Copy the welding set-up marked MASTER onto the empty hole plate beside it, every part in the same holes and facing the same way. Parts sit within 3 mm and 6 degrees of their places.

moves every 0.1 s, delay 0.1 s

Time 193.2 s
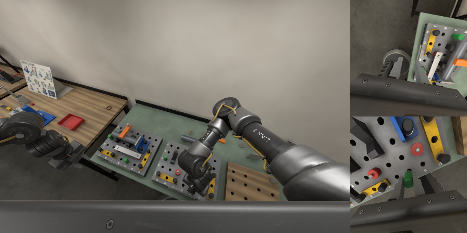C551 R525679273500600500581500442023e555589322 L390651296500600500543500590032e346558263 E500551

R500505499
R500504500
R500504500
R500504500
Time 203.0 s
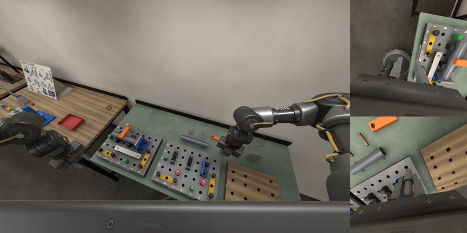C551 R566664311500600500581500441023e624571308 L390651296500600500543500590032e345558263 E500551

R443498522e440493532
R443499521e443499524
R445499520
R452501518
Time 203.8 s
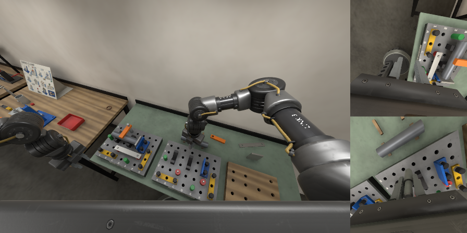C551 R524666327500600500581500442023e580571327 L390651296500600500543500590032e346558262 E500551

R486519505
R493518503
R498514500
R501507500
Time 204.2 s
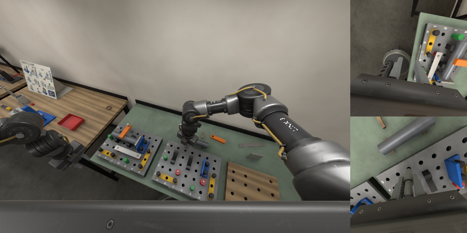C551 R519674329500600500581500441023e573576326 L390651296500600500543500590032e346558262 E500551

hold
hold
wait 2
R500500500
R500502499
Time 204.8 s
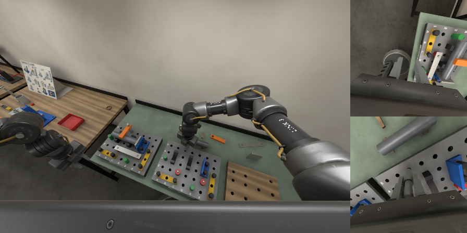C551 R519675329500600500581500442023e573578326 L390651296500600500543500590032e346558262 E500551

R500504498
R500504499
R500504500
R500504500
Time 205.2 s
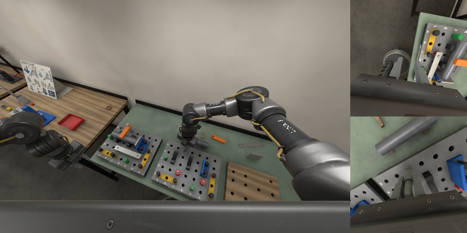C551 R519677328500600500581500442023e573579326 L390651296500600500543500590032e346558262 E500551

R500504499
R500504500
R500505500
R500504500
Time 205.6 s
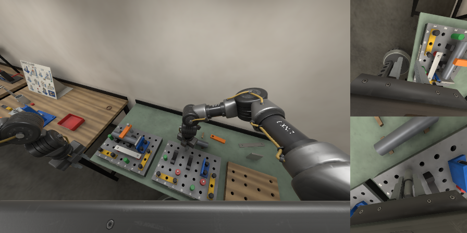C551 R519679328500600500581500441023e572581325 L390651296500600500543500590032e346558263 E500551

R500503500
R500503500
R500504500
R501504500
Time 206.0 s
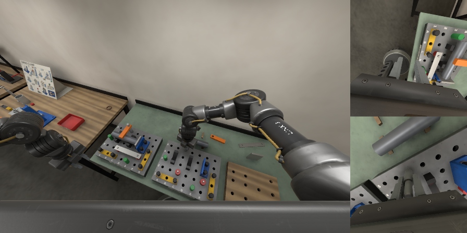C551 R519681328500600500581500442023e572582325 L390651296500600500543500590032e346558262 E500551

R501503500
hold
hold
R500499500
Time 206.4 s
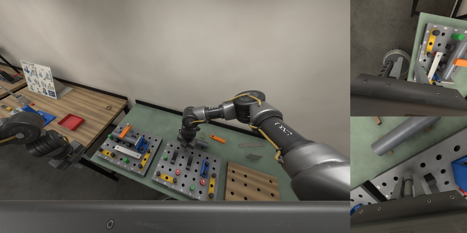C551 R519682328500600500581500442023e572583325 L390651296500600500543500590032e346558263 E500551

hold
hold
hold
R500500500500500500514
R500501500500500500511
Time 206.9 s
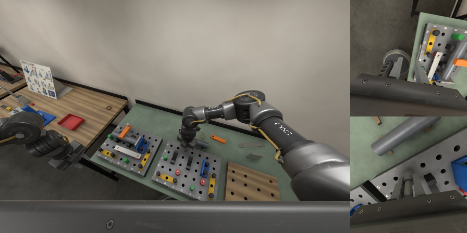C551 R519682328500600500581500441023e572583325 L390651296500600500543500590032e346558263 E500551

R500502500
hold
hold
hold
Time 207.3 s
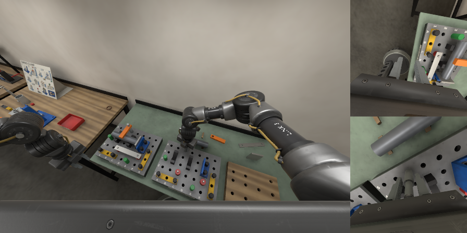C551 R519683328500600500581500441034e572583325 L390651296500600500543500590032e346558262 E500551

R501498500
R501490500
R500479500
R500464500
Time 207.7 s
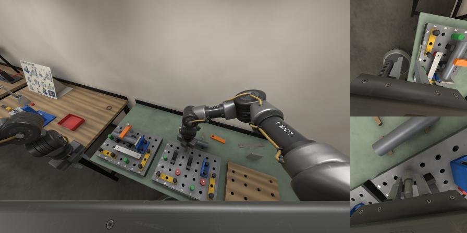C551 R519680328500600500581500441034e572582325 L390651296500600500543500590032e346558263 E500551

R502455500
R507458501e507463507
R516468502500501500518e513463505
R533481504500504500500e529474500
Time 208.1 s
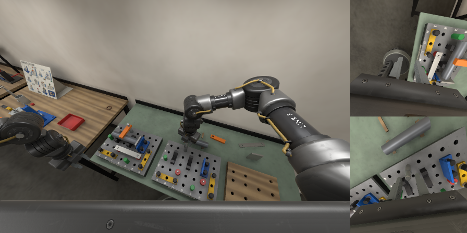C551 R521663329500600501581501441034e575570328 L390651296500600500543500590032e346558263 E500551

R549492506499507500500e545488494
R560502507499511500500
R565509508500514500500
R565512508500515500500
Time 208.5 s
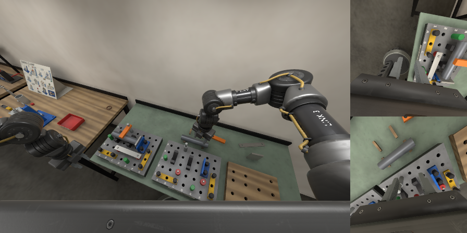C551 R542660331500600500573500431052e593563325 L390651296500600500543500590032e346558262 E500551

R564511508500515500500
R564511508500516500500e547501475
R564512507500517500500
R563512508500517500500
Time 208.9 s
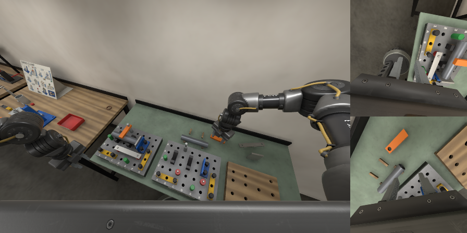C551 R570666335500600500555500416052e616565315 L390651296500600500543500590032e346558263 E500551

R564512508500517500500
R564511508500516499500
R564511508500516499500
R564511508500516500500e520501480
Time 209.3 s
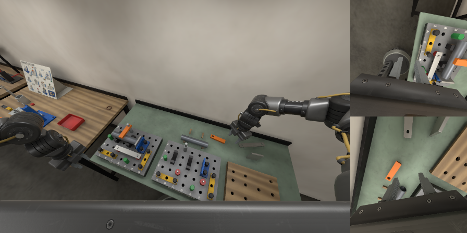C551 R598671338500600500532500405052e631566303 L390651296500600500543500590032e345558263 E500551

R562511508501515500500e516501483
R557512508501514499500
R551513506500513500500
R542514505500508500500
